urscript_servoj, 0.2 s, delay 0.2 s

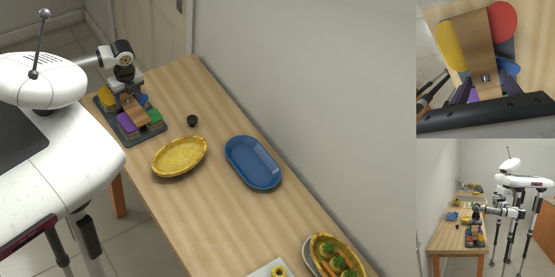R joints -101 94 84 123 83 93 78, 551 253 70, 0 0 -100, 98 -17 0, 63. Torso joints 601. Base. Camera -113 -763 1418, 45 42 -79, 73 -69 5
servoj([-1.7622, 1.6370, 1.4590, 2.1483, 1.4527, 1.6270, 1.3527])
rq_move(109)
set_torso([0.601])
set_base([0.000, 0.000, 0.0000])

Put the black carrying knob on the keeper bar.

servoj([-1.7630, 1.6413, 1.4532, 2.1465, 1.4459, 1.6298, 1.3415])
rq_move(97)
